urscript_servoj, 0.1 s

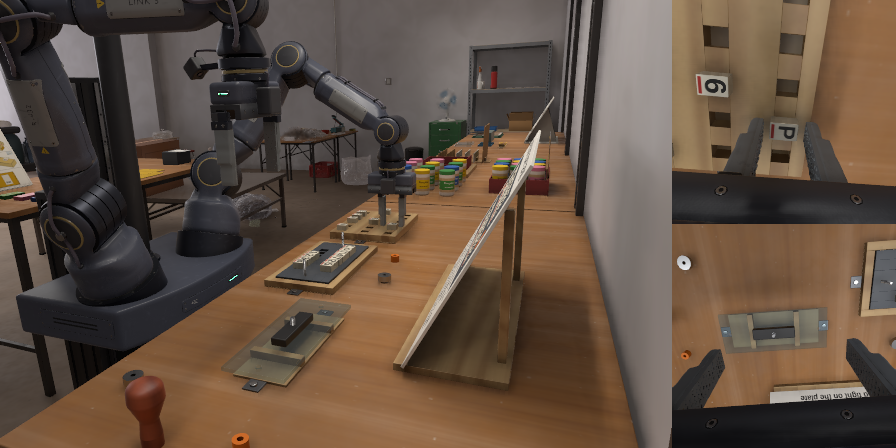R joints -8 11 8 86 -21 90 17, 422 -215 255, 0 0 -100, 0 100 0, 110. L joints 22 28 13 94 -31 59 -85, 475 333 40, 0 0 -100, 100 -1 0, 36. Torso joints 415. Base. Camera 798 -829 361, -37 89 -26, 93 37 -4
servoj([-0.1411, 0.1860, 0.1361, 1.4927, -0.3612, 1.5648, 0.2971]) # right
rq_move(0) # right
servoj([0.3821, 0.4899, 0.2295, 1.6392, -0.5385, 1.0232, -1.4804]) # left
rq_move(172) # left
set_torso([0.415])
set_base([0.000, 0.000, 0.0000])

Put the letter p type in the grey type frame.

servoj([0.3838, 0.4969, 0.2262, 1.6467, -0.5435, 1.0082, -1.4763]) # left
set_base([0.000, 0.000, 0.0002])
